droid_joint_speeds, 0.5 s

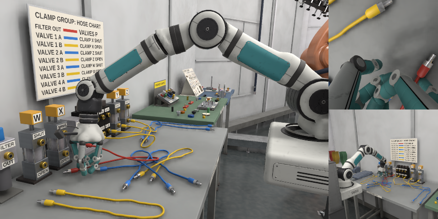R joints -16 53 70 16 59 75, 686 244 32, -7 23 -97, 37 -90 -24, 57, tips 0 -16 147, -20 7 93, 46 63 147, -9 13 147, 12 4 124. Torso joints 670. Base. Camera 159 806 393, 40 -89 -22, -91 -41 1

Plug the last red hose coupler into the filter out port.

[-0.07, -0.08, 0.16, 0.02, -0.07, -0.04, 0.64, 0.000, 0.000, 0.000, 0.000, 0.000, 0.000, 0.000, 0.000, 0.000, 0.000, 0.000, 0.000, 0.000, 0.000, 0.000, 0.000, 0.000, 0.000, 0.000]
